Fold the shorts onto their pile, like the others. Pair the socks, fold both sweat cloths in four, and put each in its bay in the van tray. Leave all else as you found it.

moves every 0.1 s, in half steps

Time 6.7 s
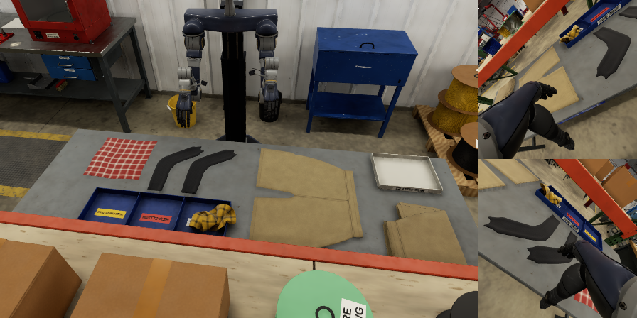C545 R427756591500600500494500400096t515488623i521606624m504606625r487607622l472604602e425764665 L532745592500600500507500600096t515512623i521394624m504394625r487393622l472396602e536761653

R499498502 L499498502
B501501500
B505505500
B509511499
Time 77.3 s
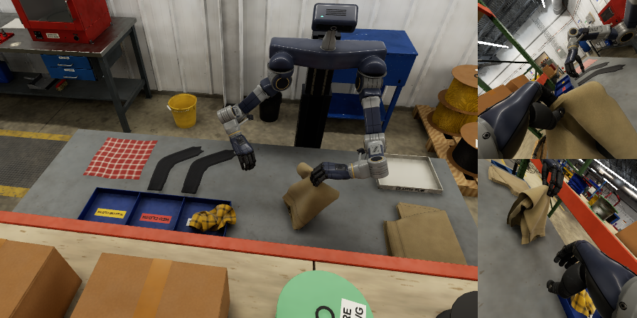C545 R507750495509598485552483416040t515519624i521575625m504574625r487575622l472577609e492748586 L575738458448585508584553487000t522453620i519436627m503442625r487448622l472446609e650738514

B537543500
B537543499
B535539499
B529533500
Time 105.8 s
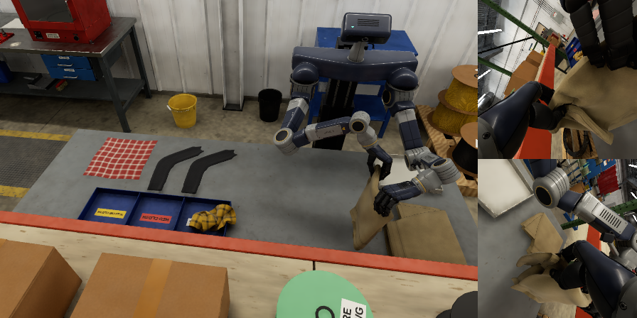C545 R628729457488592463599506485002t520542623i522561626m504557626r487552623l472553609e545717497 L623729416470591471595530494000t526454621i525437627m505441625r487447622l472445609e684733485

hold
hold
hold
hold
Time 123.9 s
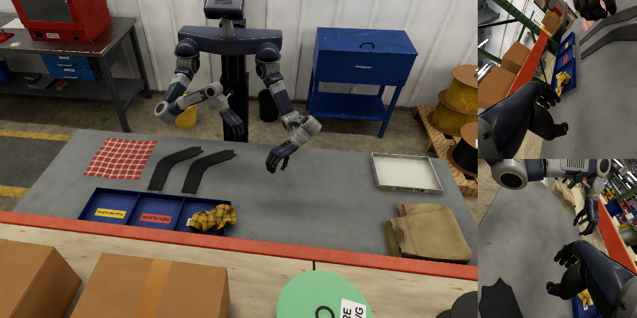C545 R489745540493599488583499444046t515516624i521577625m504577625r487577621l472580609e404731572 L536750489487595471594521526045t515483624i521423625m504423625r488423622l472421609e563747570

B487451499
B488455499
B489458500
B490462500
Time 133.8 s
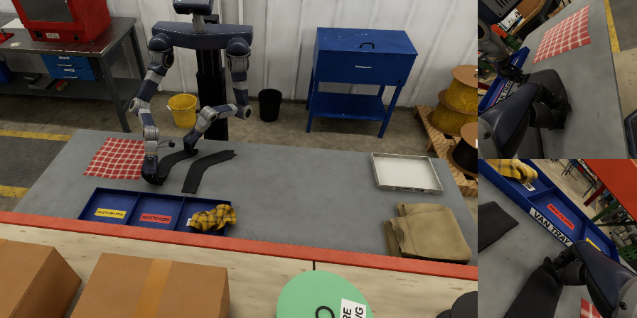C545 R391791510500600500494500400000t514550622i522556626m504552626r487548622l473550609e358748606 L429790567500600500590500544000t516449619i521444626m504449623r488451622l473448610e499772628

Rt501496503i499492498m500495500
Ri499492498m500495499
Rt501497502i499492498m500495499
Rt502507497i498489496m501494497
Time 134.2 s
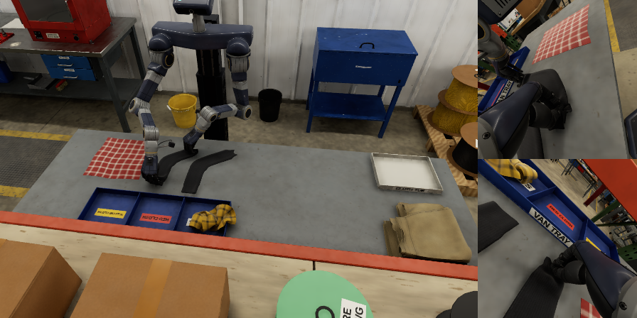C545 R391791510499600500494500400000t514549623i523554627m503550626r487547622l473549609e358748606 L429790567500600500590500544000t516449619i521444626m504449623r488451622l473448610e499772628

Rt504523488i497480492m501490495
Rt507536476i496473486m502486491
Rt507535477m502486492
Ri498473486
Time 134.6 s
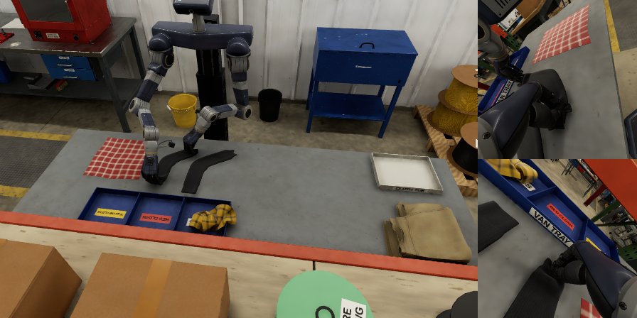C545 R391791510499600500493500400000t513553621i522550625m503549626r487547622l473549609e358748606 L429790567500600500590500544000t516449619i521444626m504449623r488451622l473448610e499772628

R501498502t507532479 L499498502
R502494501i497477488m502487492 L499496502t504474484
R502492501t505521487i498484492m502491494r500502500l499502500 L499494502t503483490i498518492m500505498r500498500l499498500
R502492501t503503498i499494497m501498497r500504500l499504500 L501494502t500501500i499506497m500498500r500493500l500495500
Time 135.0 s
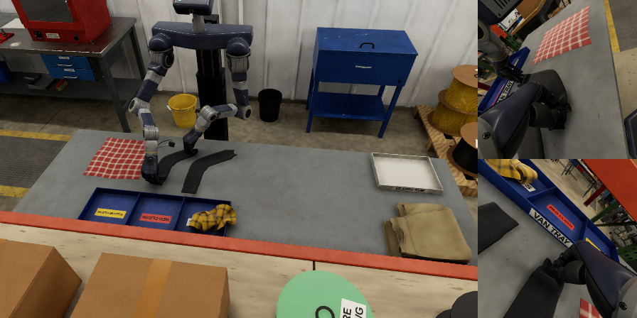C545 R391790510499600500494500400000t514553621i521551626m504551626r487548622l473550609e358748606 L429790567500600500590500544000t516449620i519443626m504449623r488450622l472447609e499772628

R499490502t501481503i500510501m500507498r500510500l499511500 L501492502t499518505i501496500m500490502r500487501l499489500
R499490502t501487503i500502499m500503499r500506500l500506500 L502492501i502499500m500492502r500492500l500495500
R500492500498500499500t501479503i500509499m500509500r500511500l500510500 L500494500499500502500t500526504i501490500m500485502r500492499l500489500
R502492499496500501500t500489502i499502499m500505501r500504500l500504500 L498494499499500504500t500508501i500497500m500496500r500497499l501496500
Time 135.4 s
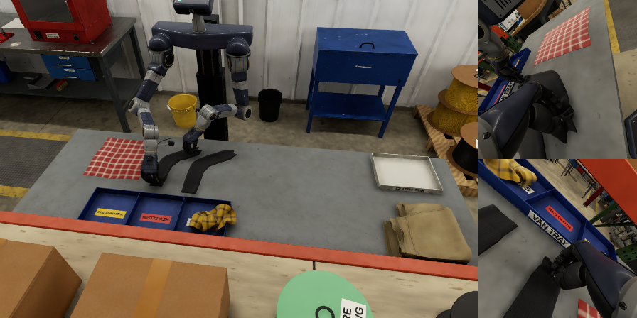C545 R391789509500600500494500400002t515539624i521556625m504556625r487557622l472559609e358747606 L429789567500600500590500544013t515467624i521440626m504439625r488440622l472439610e499772627

R502494499496500501500t500487500i500510500m500511500r500510500l499510500 L498496499497500503500t500510500i500490500m500491500r500490500l501491500
R504494499496500501500t500496500i499503500m500504500r500504500l500504500 L498496501497500503500t500501500i500497500m500498500r500495500l500495500
R502496499496500501500t500489500i500511500m500511500r500511500l500511500 L498498501499500504500t500510500i500489500m500490500r500489500l500489500
R502498499496500499500t500484500i500516500m500516500r501512500l501515500 L498500501499500504500t500516500i500484500m500484500r500484500l500483500
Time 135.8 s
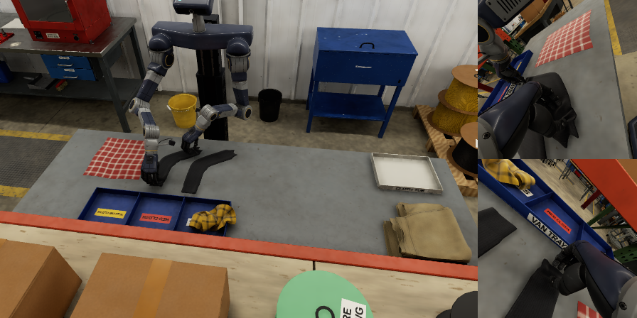C545 R391788508499600496494496400026t515526624i521567625m504567625r487568622l472570609e358748606 L428788566497600499590504544034t515477624i521429626m504428625r488429621l472427610e499772628

Rt500481500i500519500m500519500r500517500l500516500 Lt500516500i500484500m500485500r500484500l501486500
Rr500513500l501510500
Rr500509500 Ll500496499
Ri500502500m500502500l501503500
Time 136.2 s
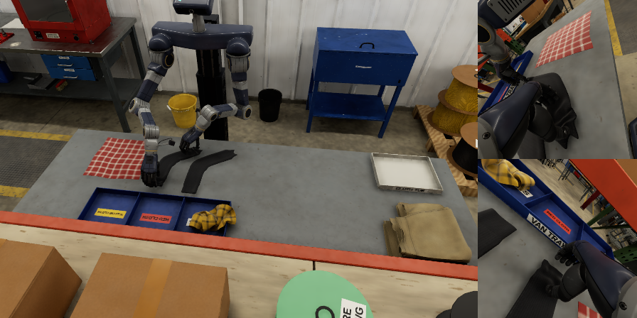C545 R391788508500600496493496400058t515511624i521583625m504583625r487583622l473584609e358748607 L428788566496600499590504544060t515490624i521416626m504416625r488415621l473415610e499772629

Rl500503500
hold
R502500507 L502500501
R502502513 L502500499
R503506518 L502502499
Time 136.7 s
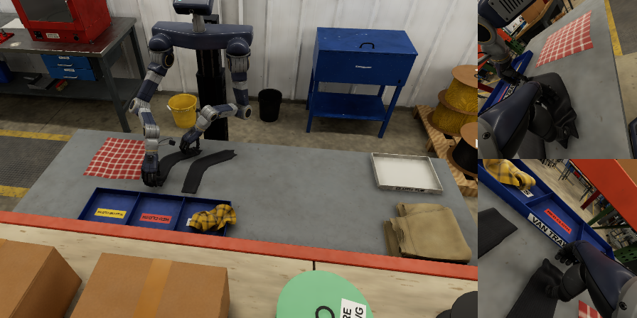C545 R392788510500600496493496400059t515510624i521584625m504584625r488585622l473587609e358749608 L428788566496600499590504544060t515491624i521416626m504416625r488415621l473413609e499772629

R505506520 L501506498
R505504520 L502506499
R505504518 L502504499
R504504514 L502504501
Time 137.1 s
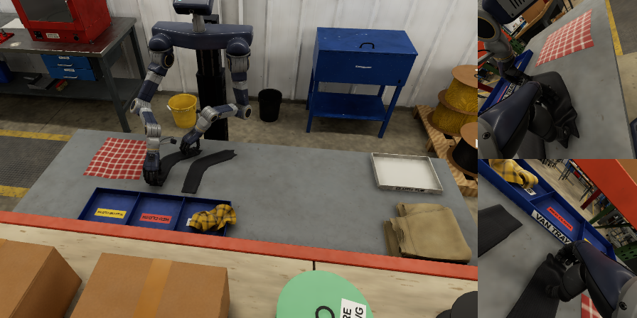C545 R392790513500600495493495400059t515510624i521584625m504584625r488585622l473587609e358752611 L428789565496600499590504544060t515491624i521416626m504416625r488415621l473413609e499772629

R504502509 L502502501
hold
R501500502 L500500500
R501500502
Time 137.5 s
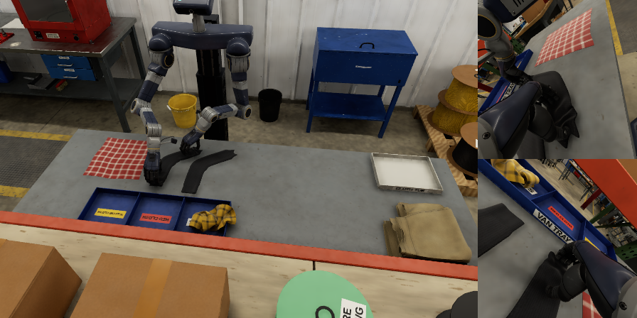C545 R393790514500600496493496400059t515510624i521584625m504584625r488585622l473587609e358752612 L428790565496600499590504544060t515491624i521416626m504416625r488415621l473413609e499772629

hold
hold
R501504502 L501504502
R499510502 L501510502
R500510500 L501512502
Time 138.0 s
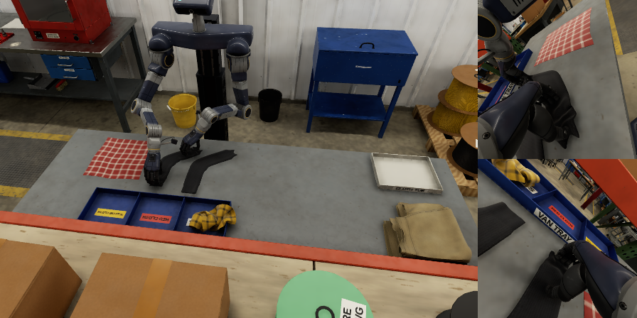C545 R393791514500600495493495400059t515509624i521584625m504584625r488585622l473587609e358752612 L428791565496600499590504544060t515491624i521416626m504416625r488415621l473413609e499772630

R499510502 L500508500
Rt500500501 L500510500
hold
R500508500t501499501 L502508501
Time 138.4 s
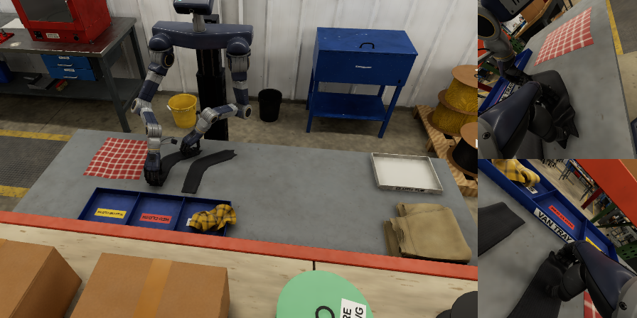C545 R393791515500600496493496400059t515510624i521584625m504584625r488585622l473587609e358752612 L428791565496600498590504544060t515491624i521416626m504416625r488415621l473413609e499772629

Lt501499500
L499506502
hold
R501508504
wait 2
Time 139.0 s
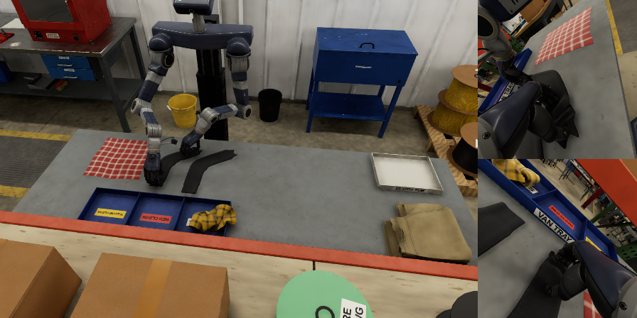C545 R393791514500600496493496400060t515509625i521584625m504584625r488585622l473587609e358752611 L428791565497600499590504544060t515491624i521416626m504416625r488415621l473413609e499772629

hold
R501508502502500501500 L501506502501500498500t501499501
R501508502504500501500 L500506500
L500506500501500498500
R499506502
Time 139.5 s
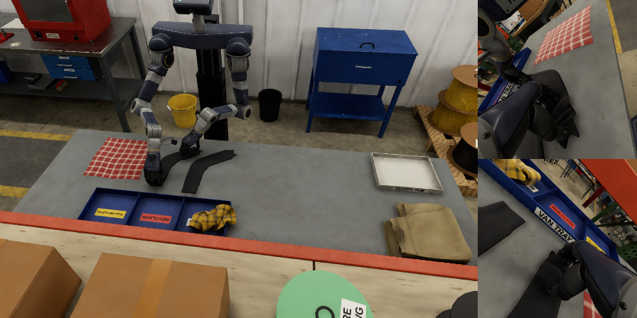C545 R393791514499600498494498400060t515509625i521584625m504584625r488585622l473587609e358751610 L428791565499600499590502544060t515491625i521416626m504416625r488415621l473413609e499772628

hold
Lr500502500l500503500
R501508502500500500500t501500499 Lt500496500i500502500m500502500r500506500l500506500
Lt500491500i500505500m500503500
Lt500489499i500506500m500504500
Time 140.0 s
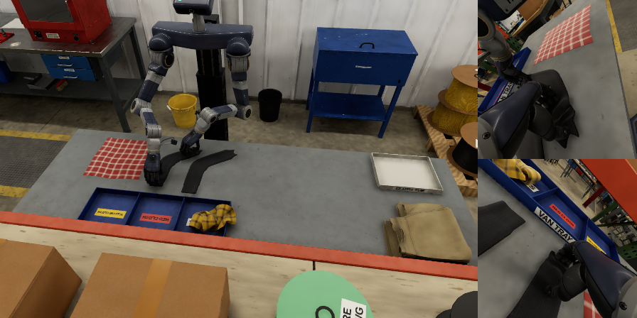C545 R393791514499600498494498400060t515509624i521584625m504584625r488585622l473587609e358751610 L428791565499600499590502544057t515490625i521417626m504417625r488420621l473418609e499772628

Lt500491499r500503500l500502500
Li500504499m500504499r500505500l500505500
Rt501500501 Li500504500m500505500r500506500l500506500
Li500503500r500505500l500505500
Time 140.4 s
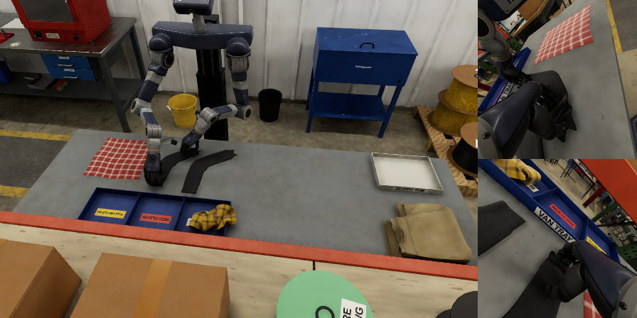C545 R393791514499600498494498400060t515509624i521584625m504584625r488585622l473587609e358751610 L428791565499600499590502544044t515482624i521423625m504422625r488425621l473423609e499772628

Lt501500500r500504500l500503500
Li500502500m500502500r500503500l500503500
hold
L501506502502500499500l500502500
R501506502502500499500 L501508502503500497500m500501500r500501500
